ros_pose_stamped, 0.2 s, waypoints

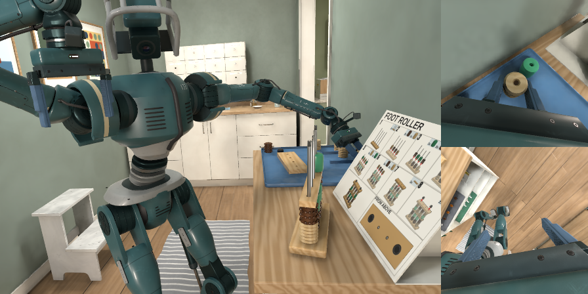R 259 -326 345, 0 0 -100, 0 -100 0, 110. L 505 583 61, 71 -18 -68, -25 -97 0, 40. Base. Camera 841 -560 408, -66 71 -25, 74 67 -7
right_pose: {position: {x: 0.2593, y: -0.3258, z: 0.3455}, orientation: {x: -1.000, y: 0.000, z: 0.000, w: 0.000}}
right_gripper: {position: 0.1100}
left_pose: {position: {x: 0.5050, y: 0.5834, z: 0.0608}, orientation: {x: 0.910, y: -0.118, z: 0.394, w: 0.049}}
left_gripper: {position: 0.0405}
base: {forward: 0.0000, left: 0.0000, turn_left: 0.000}

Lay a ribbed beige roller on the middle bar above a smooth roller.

right_pose: {position: {x: 0.2592, y: -0.3259, z: 0.3455}, orientation: {x: -1.000, y: 0.000, z: 0.000, w: 0.000}}
left_pose: {position: {x: 0.5020, y: 0.5660, z: 0.1013}, orientation: {x: 0.911, y: -0.107, z: 0.395, w: 0.047}}
left_gripper: {position: 0.0306}
